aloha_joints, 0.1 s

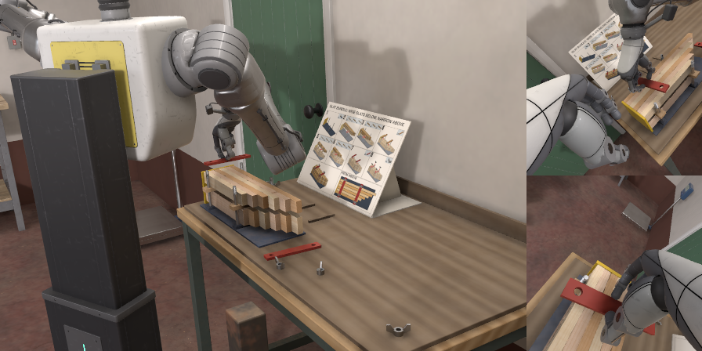R joints 44 1 -30 79 -146 87 168, 559 138 179, -12 -15 -98, 50 85 -19, 10, tips 17 31 122, 20 67 123, 7 49 67, -11 47 60. L joints 85 95 -102 126 106 -28 -11, 522 342 314, -8 -7 -99, -66 75 0, 40, tips 14 -23 135, 24 -79 136, 6 -79 135, -11 -79 132. Torso joints 889. Base. Camera -906 -996 716, 79 54 -31, 54 -84 -8
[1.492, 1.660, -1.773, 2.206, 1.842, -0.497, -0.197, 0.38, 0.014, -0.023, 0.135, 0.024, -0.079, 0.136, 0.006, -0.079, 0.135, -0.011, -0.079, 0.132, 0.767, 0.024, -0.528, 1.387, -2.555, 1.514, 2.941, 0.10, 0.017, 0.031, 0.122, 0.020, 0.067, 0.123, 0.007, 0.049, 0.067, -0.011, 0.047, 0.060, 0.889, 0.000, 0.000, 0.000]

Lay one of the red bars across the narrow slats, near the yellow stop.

[1.494, 1.660, -1.774, 2.209, 1.838, -0.497, -0.191, 0.39, 0.014, -0.022, 0.134, 0.024, -0.079, 0.136, 0.006, -0.078, 0.135, -0.011, -0.079, 0.132, 0.812, -0.024, -0.531, 1.275, -2.574, 1.448, 2.926, 0.00, 0.018, 0.046, 0.117, 0.021, 0.054, 0.116, 0.007, 0.048, 0.068, -0.011, 0.047, 0.060, 0.889, 0.000, 0.000, 0.000]
